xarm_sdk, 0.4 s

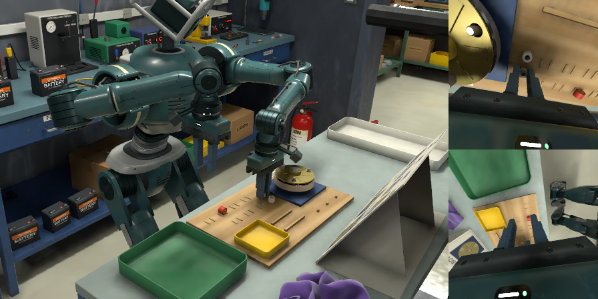R 425 -263 1069, 0 0 -100, -100 0 0, 30. L 449 -45 912, 0 0 -100, 0 -100 0, 16. Base. Camera 1088 -1006 1575, -57 70 -42, 76 65 4
right.set_servo_cartesian([425.5, -262.9, 1069.4, -179.8, 0.0, -89.9])
right.set_gripper_position(230)
left.set_servo_cartesian([449.2, -44.6, 911.6, 179.8, 0.1, -0.2])
left.set_gripper_position(123)
base.move(0.0, 0.0, 0.0)

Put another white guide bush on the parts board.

right.set_servo_cartesian([425.4, -262.9, 1069.1, -179.9, 0.0, -89.9])
left.set_servo_cartesian([449.1, -44.7, 907.8, 179.8, 0.1, -0.3])
left.set_gripper_position(0)
base.move(-0.1, -0.2, 0.0)
